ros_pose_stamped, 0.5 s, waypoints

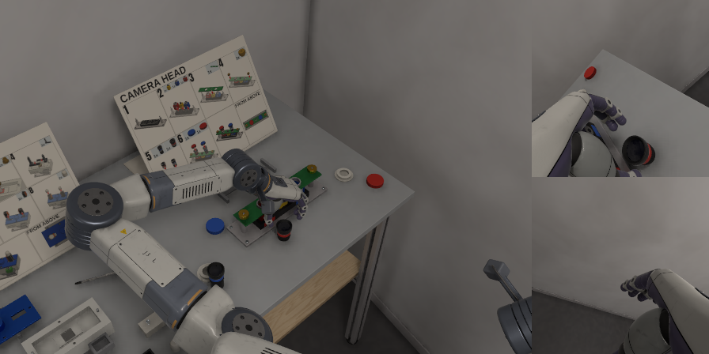R 519 42 274, 0 0 -100, 100 0 0, 96, tips 15 -12 123, 21 106 124, 4 106 125, -13 107 122, -28 104 102. L 284 595 79, 0 0 -100, -99 -13 0, 58, tips 15 -10 124, 24 -83 125, 7 -83 125, -10 -40 66, -21 -39 59. Base. Camera -17 -206 1097, 21 67 -72, 95 -30 0
right_pose: {position: {x: 0.5190, y: 0.0422, z: 0.2744}, orientation: {x: -0.707, y: -0.707, z: 0.000, w: 0.000}}
right_gripper: {position: 0.0960}
right_thumb: {thumb_x: 0.0150, thumb_y: -0.0119, thumb_z: 0.1231}
right_index: {index_x: 0.0211, index_y: 0.1056, index_z: 0.1242}
right_middle: {middle_x: 0.0040, middle_y: 0.1062, middle_z: 0.1253}
right_ring: {ring_x: -0.0125, ring_y: 0.1067, ring_z: 0.1216}
right_little: {little_x: -0.0281, little_y: 0.1044, little_z: 0.1022}
left_pose: {position: {x: 0.2842, y: 0.5950, z: 0.0791}, orientation: {x: -0.753, y: 0.658, z: 0.002, w: 0.001}}
left_gripper: {position: 0.0583}
left_thumb: {thumb_x: 0.0147, thumb_y: -0.0099, thumb_z: 0.1243}
left_index: {index_x: 0.0236, index_y: -0.0833, index_z: 0.1252}
left_middle: {middle_x: 0.0069, middle_y: -0.0832, middle_z: 0.1252}
left_ring: {ring_x: -0.0098, ring_y: -0.0404, ring_z: 0.0659}
left_little: {little_x: -0.0213, little_y: -0.0393, little_z: 0.0594}
base: {forward: 0.0000, left: 0.0000, turn_left: 0.000}

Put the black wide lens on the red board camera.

right_pose: {position: {x: 0.5192, y: 0.0421, z: 0.2743}, orientation: {x: -0.707, y: -0.707, z: 0.000, w: 0.000}}
left_pose: {position: {x: 0.2845, y: 0.5949, z: 0.0510}, orientation: {x: -0.753, y: 0.659, z: 0.002, w: 0.002}}
left_thumb: {thumb_x: 0.0148, thumb_y: -0.0100, thumb_z: 0.1243}
left_index: {index_x: 0.0236, index_y: -0.0832, index_z: 0.1253}
left_middle: {middle_x: 0.0068, middle_y: -0.0833, middle_z: 0.1251}
left_ring: {ring_x: -0.0097, ring_y: -0.0403, ring_z: 0.0651}
left_little: {little_x: -0.0207, little_y: -0.0389, little_z: 0.0588}
base: {forward: -0.0001, left: -0.0001, turn_left: 0.000}
